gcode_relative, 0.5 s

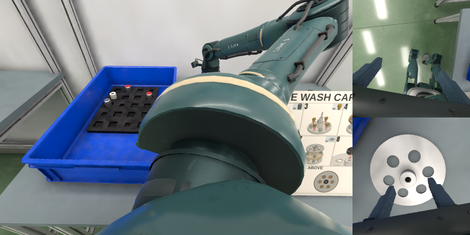R 107 -672 71, 0 -2 -100, -33 -94 2, 64. L 353 220 407, 0 0 -100, 0 -100 0, 110. Base. Head -72 42. Camera 55 -80 477, 23 -71 -67, -95 -31 0

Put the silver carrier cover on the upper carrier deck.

T1 G91 G1 X1.5 Y2.0 Z-15.7 A-0.1 B0.1 C0.6 S63.9
